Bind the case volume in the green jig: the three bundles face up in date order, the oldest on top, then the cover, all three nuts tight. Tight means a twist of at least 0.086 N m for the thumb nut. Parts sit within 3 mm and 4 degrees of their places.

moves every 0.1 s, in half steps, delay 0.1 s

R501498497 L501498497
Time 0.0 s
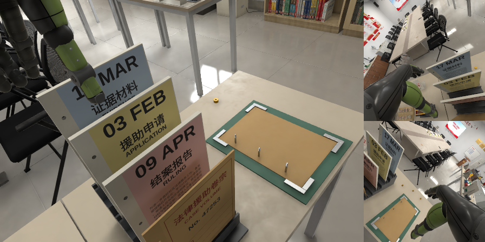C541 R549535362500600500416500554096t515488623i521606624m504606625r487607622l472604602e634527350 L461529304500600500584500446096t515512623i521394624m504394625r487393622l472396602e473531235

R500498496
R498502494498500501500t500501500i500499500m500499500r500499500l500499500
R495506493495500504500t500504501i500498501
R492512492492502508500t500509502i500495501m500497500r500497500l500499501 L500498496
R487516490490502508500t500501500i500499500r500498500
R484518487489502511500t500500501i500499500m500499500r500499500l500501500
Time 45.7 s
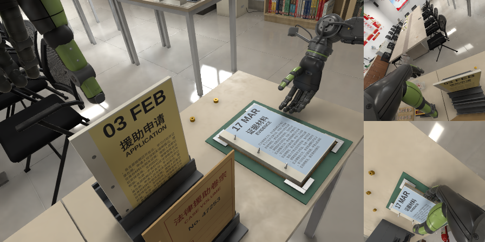C541 R556622399423527442521596518080t515499624i521594625m504595626r487595621l472596607e634573361 L461529304500600500584500446096t515512623i521394624m504394625r487393622l472396602e472531235

R503490497504498505500i500499500m500499500
R501482497508498508500i500501500m500501500r500498500l500499501
R500480496511498511500t500508500i500497500m500499499
R498478496514496514500t500503500i500496500m500496500r500497500l500498501
R498472494516496517500t500510501i500493501m500496500
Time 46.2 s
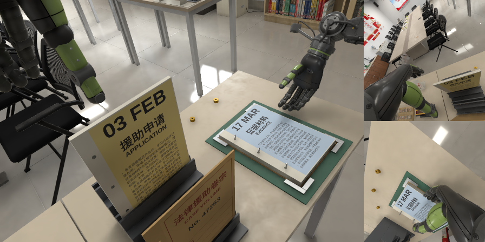C541 R556619399422526443515596524077t515502625i521594625m504595625r487593621l472595607e637577359 L461529304500600500584500446096t515512623i521394624m504394625r487393622l472396602e473531235

R495468493519494520500t500500499i500497500m500495500r500496500l500497501
R494466492521494524500t500506500i500497500m500499500
R491460489523494525500t500514499i500493500m500496500r500496500l500496501
R488458486523494525500t500503500i500499500m500498500
R482456482524494527500t500512499i500493500m500493500r500496500l500496501
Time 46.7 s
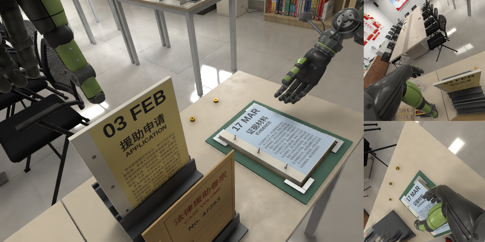C541 R554610398420521443493590543056t515515625i521585626m504588625r488588621l473590609e640590353 L461529304500600500584500446096t515512623i521394624m504394625r487393622l472396602e473531235

R477456477524494527500t500493500i500500499m500496500
R475454476524494527500t500496500i500497500m500495500r500496500l500496500
R469454472524492527500m500498500l500498500e501522487
R466454469524492527500t500501500i500497500m500496500r500496500l500496500
R462456466523494525500t500507500i500497500m500499500
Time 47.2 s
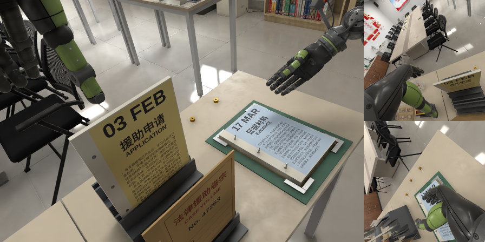C541 R547598392420515442470574561055t515512625i521582626m504582625r488583621l473585609e641598348 L461529304500600500584500446096t515512623i521394624m504394625r487393622l472396602e473531235

R460460465523494525500t500504500i500496500m500496500r500496500l500496500
R456466462524494527500t500511498i500494499m500496499
R455468460524494527500t500501500i500497500m500495500r500496500l500496500
R451468455523494525500t500508499i500496500m500498500
R449466454523494525500t500498500i500499500m500497500r500496500l500497500
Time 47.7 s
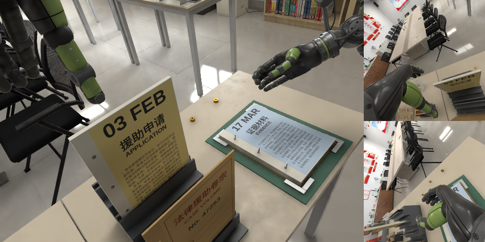C541 R535589382420509440451549572040t515520624i521576625m504576625r488578621l473579609e637605346 L461529304500600500584500446096t515512623i521394624m504394625r487393622l472396602e473531235

R445468451524494527500t500505500i500497500m500499500
R445470449524494527500t500497500i501500500m499500500r500497500l499498500
R444472447524494527500t500503500i500498500m499500500
R441474446523494525500t500498500i500499500m500497500l500498500
R439476445523494523500t500504500i500498500m500499500
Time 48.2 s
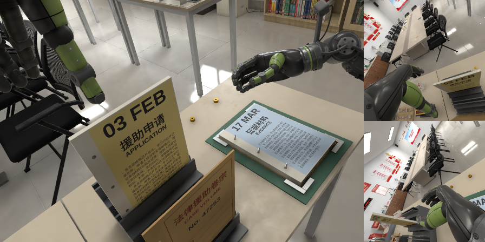C541 R521582371423504437439522576037t515522624i521573625m504575625r488574621l472577609e631611346 L461529304500600500584500446096t515512623i521394624m504394625r487393622l472396602e473531235

R440478443523494523500t500509498i500495499m501498499
R437480442519496520500t500498500i500501500m500499500
R434482440516496517500i500501500
R437484442512498514500
R442488444509498511500
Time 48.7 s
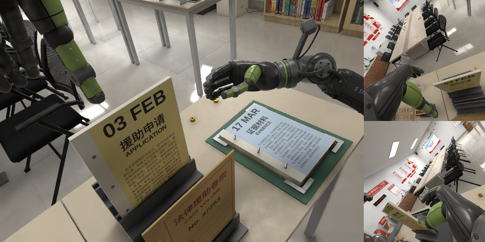C541 R504576356425501433433495574033t515524624i521572625m504573625r488573621l473575609e618617348 L461529304500600500584500446096t515512623i521394624m504394625r487393622l472396602e473531235

R448490448508498508500
R452492451
R456494457503500501500
R462496461
R467498468
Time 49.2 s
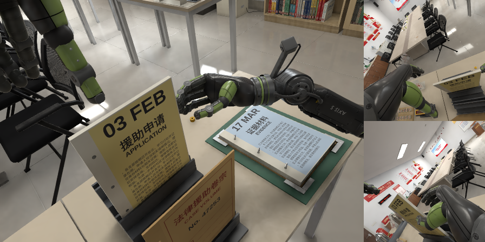C541 R489574342427501432433486573036t515521624i521572625m504573625r488573621l473575609e601622347 L461529304500600500584500446096t515512623i521394624m504394625r487393622l472396602e473531235

R473498470
R479496476
R485496480t500504500i500496500m500495500r500496500l500495500
R490496487
R494498492i500496500r500495500
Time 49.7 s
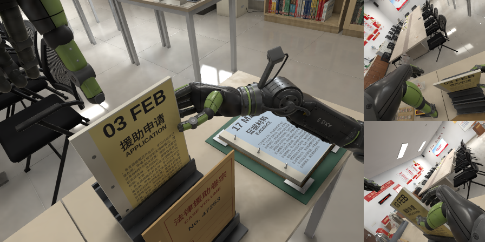C541 R482574336426501432433486573032t515523624i521570625m504570625r488572621l473573609e594625345 L461529304500600500584500446096t515512623i521394624m504394625r487393622l472396602e473531235

Rt500502500i500499500m500499500
Rt501513497i500494498m500497499
Rt500503500i500496500m500496500r500496500l500495500
Rt499502501r500496500
Rt499498502i500499501m500496501r500496500l500495500
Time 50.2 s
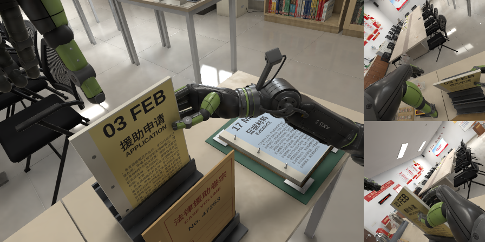C541 R482574335426501432433486573018t516531623i521564625m504565625r488566621l473568609e594625344 L461529304500600500584500446096t515512623i521394624m504394625r487393622l472396602e473531235

Rt499502501i500497501m500496501r500496500l500495500
Rt500504500i500496500m500495500r500496500l500495500
Rt500505500i500495500m500494500r500496500l500495500
Rt500505500i500494500m500494500r500496500l500495500
Rt500505500i500495500m500495500r500496500l500495500
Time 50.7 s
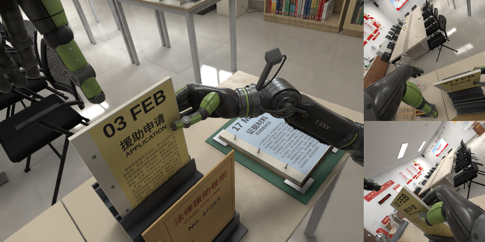C541 R482574335426501432433486573011t515533624i521560625m504559625r488561621l473561609e594625344 L461529304500600500584500446096t515512623i521394624m504394625r487393622l472396602e473531235

Rt500505500i500494500m500494500r500496500l500495500
Rt501507498i500496499m500498499r500492500l500494500
Rt502522491i499488495m501494497
Rt505536481i499481491m501491494
Rt505539478i498478489m501489494r501494497
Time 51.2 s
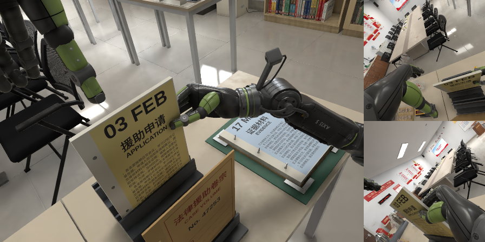C541 R482574335426501432433486573002t515537624i521556626m504554626r487552622l473553609e594625344 L461529304500600500584500446096t515512623i521394624m504394625r487393622l472396602e473531235

Rt505539478i496477489m500488494r501493497l500498500
Rt502539478r501494497
R500496496i495477488
hold
hold
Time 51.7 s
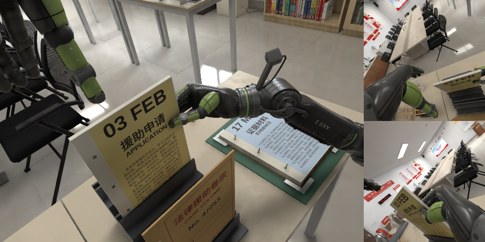C541 R482574335426501432433486573001t516538624i522556626m502553625r487552622l473551609e594625344 L461529304500600500584500446096t515512623i521394624m504394625r487393622l472396602e473531235

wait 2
R501492497
R499486498
R499478498
R501474497
R503466497t503538478m503488494e481496501
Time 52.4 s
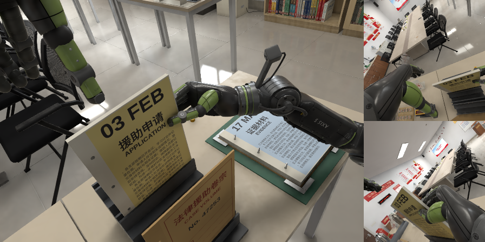C541 R481571335426501432433486573001t516538624i522555626m502553625r487551621l473551609e592624346 L461529304500600500584500446096t515512623i521394624m504394625r487393622l472396602e473531235

R504464498
R504464498498500501500
R505466502
R508470503
R511474506
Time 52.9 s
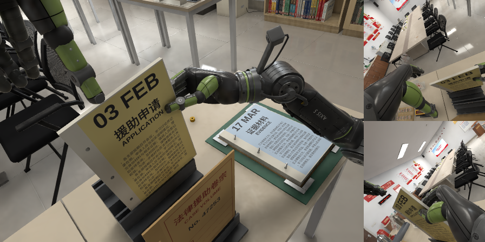C541 R482563336426501433433486573001t516538624i522555626m504553625r488551621l473551609e588621348 L461529304500600500584500446096t515512623i521394624m504394625r487393622l472396602e473531235

R515482509
R515488511
R519494514
R522496517
R525498518
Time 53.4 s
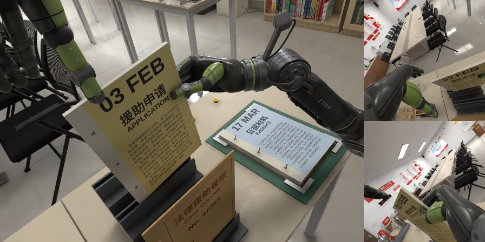C541 R486561340426501433433486573001t516538624i522555626m504553625r488551621l473551609e592619350 L461529304500600500584500446096t515512623i521394624m504394625r487393622l472396602e473531235

R525498520
R529496523
R532496526
R533498528
R533498528
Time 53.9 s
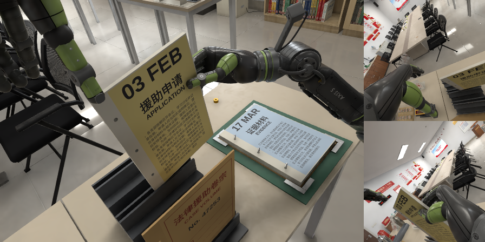C541 R494561347426501433433486573001t516538624i522555626m504553625r488551621l473551609e602616352 L461529304500600500584500446096t515512623i521394624m504394625r487393622l472396602e472531235

R533498528t502538479i497476488m501489495r501495498
R535496527
R535496527
R535496527
R535496527
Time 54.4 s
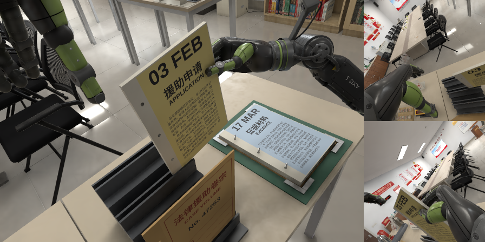C541 R503561355426501433433486573001t516538624i521555626m504553625r488551621l473551609e611615352 L461529304500600500584500446096t515512623i521394624m504394625r487393622l472396602e472531235

R535496527
R535496527
R532496526
R532496526
R533496528
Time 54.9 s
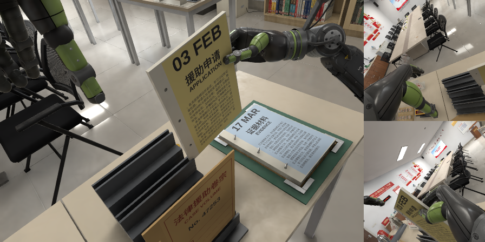C541 R512561363426501433433486573001t516538624i521555626m504553625r488551621l473551609e615615350 L461529304500600500584500446096t515512623i521394624m504394625r487393622l472396602e472531235

R534496529
R534494529
R533494528498500501500
R532496526496500500500
R534500525491500495500
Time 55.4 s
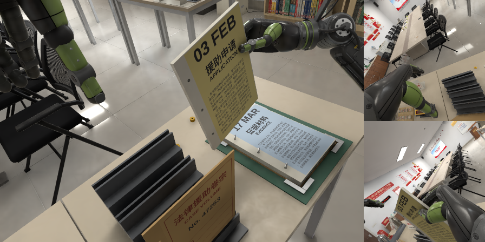C541 R520561371426501433433487573001t516538624i521556626m504553625r488550621l473551609e617615350 L461529304500600500584500446096t515512623i521394624m504394625r487393622l472396602e472531235

R535502527488502492500
R534506525483502490500
R534512525479502487500
R534518525475502482500
R533522528472502479500
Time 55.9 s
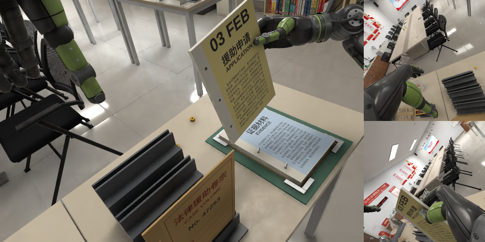C541 R530563380425498434434504575001t516538624i521556626m504553625r488550621l473551609e624611349 L461529304500600500584500446096t515512623i521394624m504394625r487393622l472396602e472531235

R534526525469504478500
R535530522469504478500
R534532520467504477500
R532532519467502477500
R527534519469502476500t501538478
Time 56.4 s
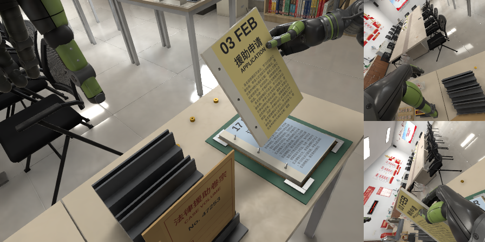C541 R538571386422496437440536572001t516538624i521556626m504553625r488550621l473551609e631607349 L461529304500600500584500446096t515512623i521394624m504394625r487393622l472396602e472531235

R525536520469504476500
R524538516469504476500
R522540512469504478500
R519540509469504478500
R518542506467504477500
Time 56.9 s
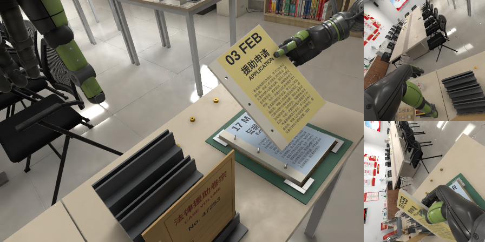C541 R546584392419496441455569557001t515537624i521555625m504553625r488551621l473551609e637601349 L461529304500600500584500446096t515512623i521394624m504394625r487393622l472396602e472531235

R514542503467502477500
R511540500467502477500
R508538499469504476500
R504534500469504476500
R504532498469504476500
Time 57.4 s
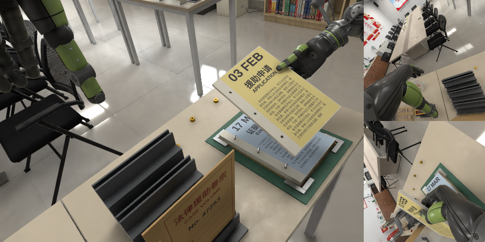C541 R549594394417497445472589536001t515537624i521554625m504553625r488552622l473551609e638597351 L461529304500600500584500446096t515512623i521394624m504394625r487393622l472396602e472531235

R503528497469504478500
R503526497473502481500
R500522496479502485500
R502518495482502488500
R502512495485502489500
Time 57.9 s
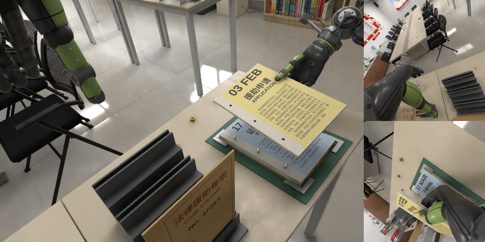C541 R549604394414499448492599511001t514537624i521554625m504553625r488552622l473551609e638590354 L461529304500600500584500446096t515512623i521394624m504394625r487393622l472396602e472531234

R503506497491500493500
R500502496494500496500
hold
Rt504539479i498478489r501493497
hold
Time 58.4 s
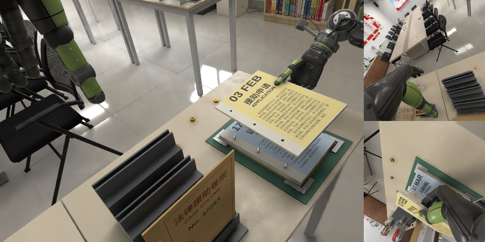C541 R549606393414501449498600505001t514537624i521554625m504553625r488552622l473551609e637588355 L461529304500600500584500446096t515512623i521394624m504394625r487393622l472396602e472531234

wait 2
R501498497
R501502497
R501506497498498501500
R501510497
R503516497500496500500
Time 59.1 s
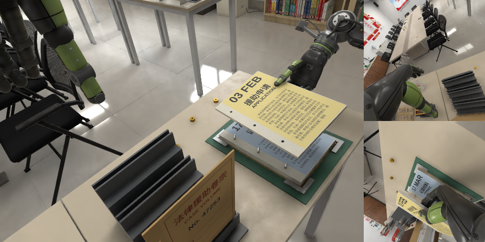C541 R549607394415500448497600505002t514537624i521554625m504553625r487552622l473551609e637589355 L461529304500600500584500446096t515512623i521394624m504394625r487393622l472396602e472531234

R503520497
R501522497502496499500
R499522498503496501500
R498522496500496500500
R500522496500496500500
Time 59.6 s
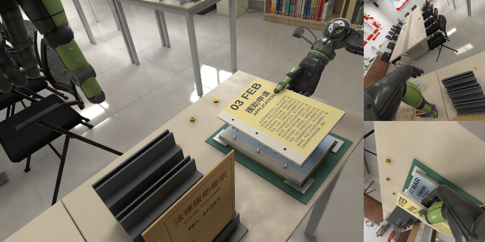C541 R549614394416502445497600507002t514537624i521554625m504553625r487552622l473551609e636590356 L461529304500600500584500446096t515512623i521394624m504394625r487393622l472396602e472531234

R501520497502496499500t505540478i498479489r501492496
R499518498500496500500
R499516498500496500500
R499514498
R501510497500498500500
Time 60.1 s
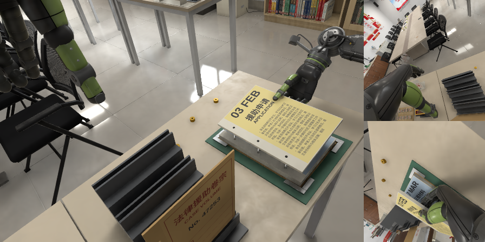C541 R549619394419503442498600508002t515537624i522554625m504553625r487552622l473551609e634591356 L461529304500600500584500446096t515512623i521394624m504394625r487393622l472396602e472531234

R501504497
hold
hold
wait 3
R500498496
R500500496
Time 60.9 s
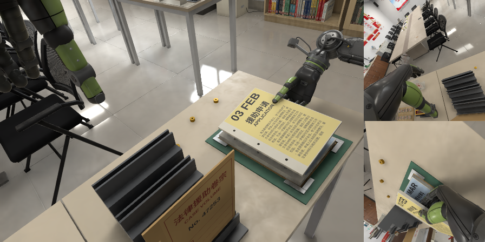C541 R549622394419503441498600508002t515537624i522554625m504553625r487552622l473551609e633592356 L461529304500600500584500446096t515512623i521394624m504394625r487393622l472396602e472531234

R500502496497498499500
R500502496
R501502497
R501502497
R501500497
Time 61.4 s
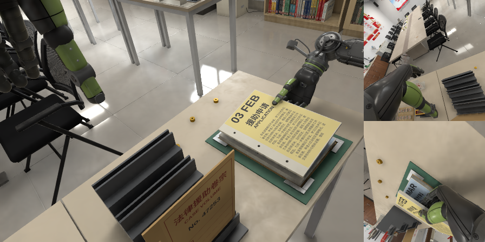C541 R549623394420503441499600508002t515537624i522554625m504553625r487552622l473551609e633592357 L461529304500600500584500446096t515512623i521394624m504394625r487393622l472396602e472531234

R500500496
R501502497
R501502497t506540478m500490494r502491496
R501502497500500500500
R501502497
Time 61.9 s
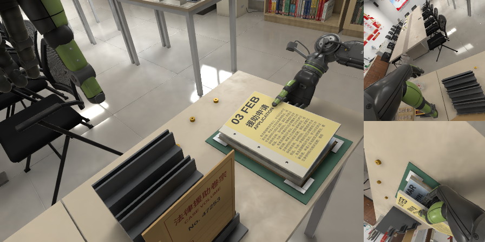C541 R549625394420504441499600508001t515537624i522554625m503553625r488552622l473551609e632593357 L461529304500600500584500446096t515512623i521394624m504394625r487393622l472396602e472531234

hold
hold
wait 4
R500490496502500499500t502522492i498489496m501495498r501496498
R500482496501500497500t499500500i500499500m500499500r500499500
R500480496500500496500t500498500i500502500m500502500r500502500l500502500
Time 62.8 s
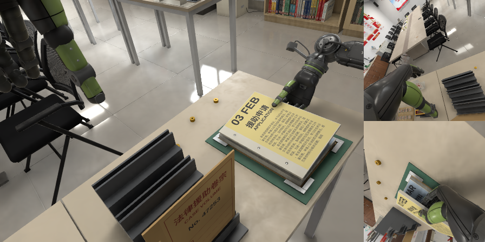C541 R549624394420505441499600509003t515536625i521554625m503554625r488552622l473551609e633593357 L461529304500600500584500446096t515512623i521394624m504394625r487393622l472396602e472531234

R500486496502502495500t500500499i501500500m500500499r500501500l500501500
R500488496503502492500t501499499i500502499m500502499r500502499l500503500
R500488496503500490500i500500499m500500499r500500499
R498488494504500490500t500488500i500514499m500510499r500513499l500520500
R498490494506502489500t500494501i499510500m500510500r500508499l500516500
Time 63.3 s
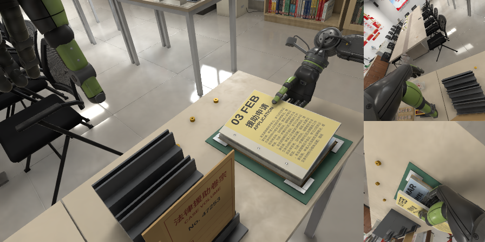C541 R549622393420513442507599512013t515532624i522560625m503560625r487559622l473557610e634588358 L461529304500600500584500446096t515512623i521394624m504394625r487393622l472396602e472531234

R497492493506502489500t500485500i500522499m501519499r500519499l501525498
R497494493504502490500t500496500i499506500m501512500r501513499l500507499
R497496493504502490500t500486500i500513500m502521498r501519498l500513500
R498494494504500490500t500495500i499501501m502511499r501512498l499503500
R496492495503500490500t500484500i500513500m501514499r500516499l498515499
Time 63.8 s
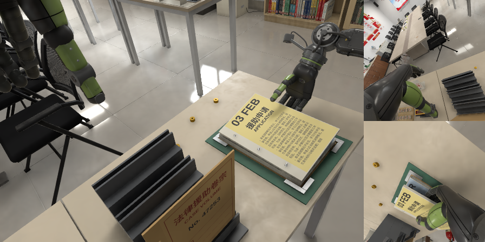C541 R548622393421524444517597516053t515516625i521582625m505586624r488584620l473582609e635583359 L461529304500600500584500446096t515512623i521394624m504394625r487393622l472396602e472531234

R496490495501502493500t500494500i500505500m500499501r499501501l500506500
R496488495502502495500t500485500i500516499m499507502r499506502l500512497
R498488494i500509500r499504501l502506498
Ri500505500r500506501l502506497
R502494499m500501500l501503498
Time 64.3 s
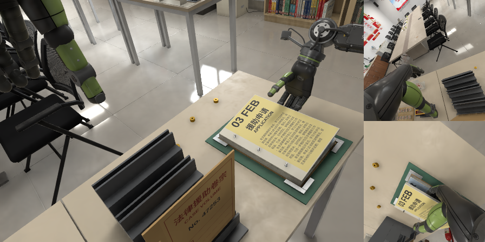C541 R547620392421527445521596517080t515500625i521596625m504594626r487594621l473598606e634581360 L461529304500600500584500446096t515512623i521394624m504394625r487393622l472396602e472531234

R509496505
R512496508
R515496509
R516496508l499502499
R517498510
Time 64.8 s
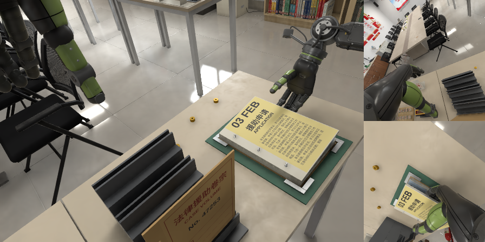C541 R550620395421527445521596517080t515499625i521595625m504595626r487595622l474596606e634581360 L461529304500600500584500446096t515512623i521394624m504394625r487393622l472396602e472531234

R518498512l499501500
R518498512l499500500
R517496510
R515498509
R512498508
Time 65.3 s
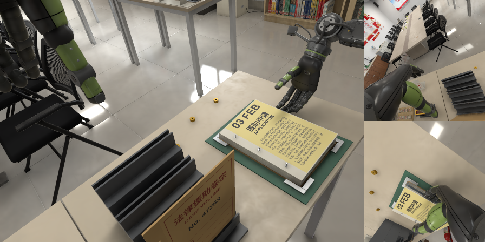C541 R554620399421527445521596517080t515499625i521594626m504595626r487595622l473596606e634580360 L461529304500600500584500446096t515512623i521394624m504394625r487393622l472396602e472531234

R509498505
R505496502
hold
hold
hold
R501496497503498501500t500502500i500499500r500499500l500499500
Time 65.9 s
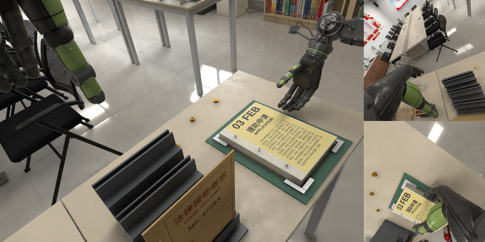C541 R555620400421527445521596517080t515499625i521594626m504594626r487595622l473596606e634580360 L461529304500600500584500446096t515512623i521394624m504394625r487393622l472396602e472531234

R501494497505498502500t500508501i500496501m500498500r500498500l500498501
R500490496507498506500t500504500i500498500m500499499l500499501
R500486496508498510500t501511501i500494501m500496500r500497500l500498501
R500482494512496514500t500502500i500500499m500499500
R501480491518496517500t501513500i500494500m500495500r500496500l500497501
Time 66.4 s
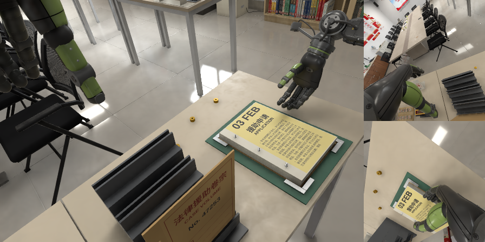C541 R555618400421526445514596525067t515508625i521589626m504591625r488592622l473592608e636583358 L461529304500600500584500446096t515512623i521394624m504394625r487393622l472396602e472531234

R500478489521494519500t500499499i500502499m500499500
R499474487523494525500t500511499i500495500m500495500r500496500l499498501
R497472482524492527500t500500499i500498500m500498500l499500500
R495472476527492528500t499498500i500496500m500495500r500496500l499498500
R492470471527492528500i500498500l500498500
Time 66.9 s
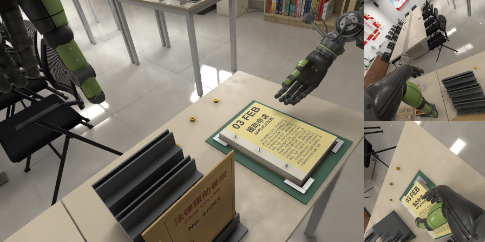C541 R554611396419520445491589545057t515514624i521586626m504587625r488587622l473587610e640595350 L461529304500600500584500446096t515512623i521394624m504394625r487393622l472396602e472531235

R489470463527492528500t500498500i500496500m500495500r500495500
R486470456527492530500t500503500i500499500m499500500l499500499
R483472449527492530500t501514499i500495500m500498500r500496500l499499498
R481478443527492528500t500503500i500498500r500496500
R479482439527492528500t501513498i500491499m500493499r500494500l499497498
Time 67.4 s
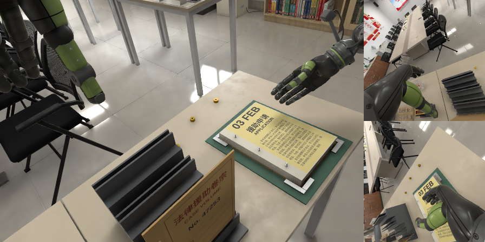C541 R550604384419513443466569564047t516519624i521581626m504583625r488581622l473581610e641609339 L461529304500600500584500446096t515512623i521394624m504394625r487393622l472396602e472531235

R477484434527492528500t499498500i500496500m500496500l499501499
R474486431527492528500t499500500i500495500m500495500r500495500l500496500
R470488428525492529500i500498500m500496500
R469488424525492529500t500505500i500497500m500499500r500496500l500494500
R465490421527492530500t500502500i500497500m500496500
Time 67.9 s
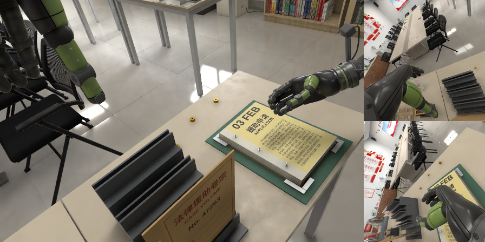C541 R543601366420507440447540575039t515520624i521574625m504576625r488574622l473577609e638624324 L461529304500600500584500446096t515512623i521394624m504394625r487393622l472396602e472531235

R460492419527492530500t501508499i500495500m500498500r500497500l500497500
R456492419527492528500t502519495i500489498m500493499
R454492419526492526500t500502500i500498500m500499500l500498500
R451494418523492525500t500504500i500497500m500497500
R449498417523494523500t499489503i500504501m500500501
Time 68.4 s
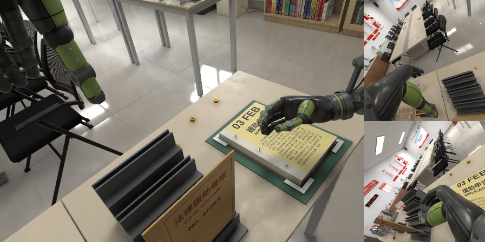C541 R531599345424502435435507576024t516530623i521568625m504571625r488571622l473573609e629635308 L461529304500600500584500446096t515512623i521394624m504394625r487393622l472396602e472531235

R447498418519496520500
R446496423515496515500i500503500
R447494429512496513500e475514476
R447494435508498510500e490506496
R452496442504498505500
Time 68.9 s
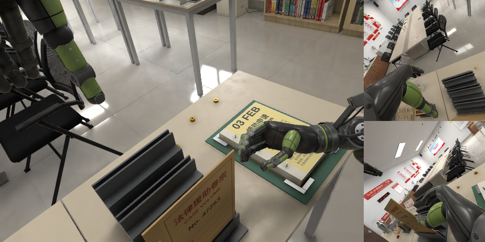C541 R516599325426500433433487573032t515523625i521570625m504571625r488571622l473573609e621640299 L461529304500600500584500446096t515512623i521394624m504394625r487393622l472396602e473531235

R457496448e486504502
R461498458e488502507
R467500466
R474500474e484506498
R480500478t500503500i500497500m500496500r500496500l500497500e490504502
